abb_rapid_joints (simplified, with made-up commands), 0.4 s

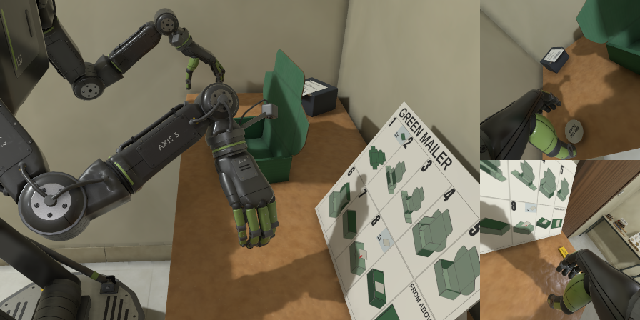R joints 43 35 -35 94 12 -111 83, 535 -338 911, 0 0 -100, 44 -90 -1, 46, tips 15 16 124, 21 78 126, 4 77 125, -13 78 122, -28 80 109. L joints 13 23 15 110 21 -90 1, 474 384 887, 0 0 -100, -99 -14 0, 82, tips 15 2 124, 21 -95 126, 4 -95 125, -12 -95 121, -28 -95 107. Torso joints 442. Base. Camera 440 -937 1422, 10 85 -52, 99 -10 2
T_ROB_R: MoveAbsJ [42.6,34.8,-35.1,94.2,12.3,-110.6,82.7], v10, fine, tool0;
T_ROB_R: g_MoveTo 46.5;
T_ROB_R: Set_thumb [15.1,16.0,124.5];
T_ROB_R: Set_index [21.2,77.5,125.6];
T_ROB_R: Set_middle [3.9,77.4,125.0];
T_ROB_R: Set_ring [-12.9,78.1,121.6];
T_ROB_R: Set_little [-27.7,80.0,109.5];
T_ROB_L: MoveAbsJ [13.3,22.5,15.3,109.6,21.5,-90.1,0.5], v10, fine, tool0;
T_ROB_L: g_MoveTo 81.5;
T_ROB_L: Set_thumb [15.0,1.6,124.4];
T_ROB_L: Set_index [21.0,-95.1,125.6];
T_ROB_L: Set_middle [3.5,-94.8,125.4];
T_ROB_L: Set_ring [-12.4,-95.0,121.4];
T_ROB_L: Set_little [-27.8,-95.0,107.0];
Set_torso [442.2];
Set_base [0.0,0.0,0.0];

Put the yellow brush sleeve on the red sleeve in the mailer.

T_ROB_R: MoveAbsJ [43.4,39.5,-27.0,80.2,10.4,-109.9,86.8], v400, fine, tool0;
T_ROB_R: g_MoveTo 46.8;
T_ROB_R: Set_thumb [15.0,16.1,124.5];
T_ROB_R: Set_index [21.1,77.7,125.6];
T_ROB_R: Set_middle [3.9,77.3,125.1];
T_ROB_R: Set_little [-27.7,80.1,109.5];
T_ROB_L: g_MoveTo 81.4;
T_ROB_L: Set_thumb [15.1,1.5,124.4];
T_ROB_L: Set_index [21.0,-95.3,125.6];
T_ROB_L: Set_middle [3.5,-95.0,125.4];
T_ROB_L: Set_ring [-12.3,-95.2,121.4];
T_ROB_L: Set_little [-28.2,-96.6,106.3];
Set_base [-0.1,0.0,0.0];
